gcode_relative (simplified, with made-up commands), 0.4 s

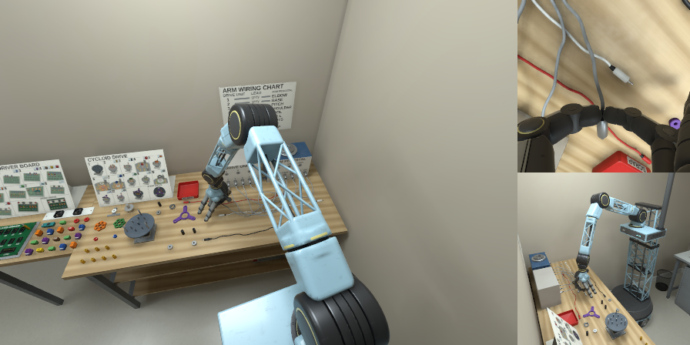R 796 150 69, 11 -1 -99, -45 89 -6, 1, tips 0 -15 158, 30 118 163, 0 9 160, -30 117 163. Base. Camera 17 177 1076, 67 -22 -71, -31 -95 0

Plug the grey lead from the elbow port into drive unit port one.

G91 G1 X25.3 Y-11.4 Z-5.3 A-0.5 B-2.1 C-16.1 S0.0
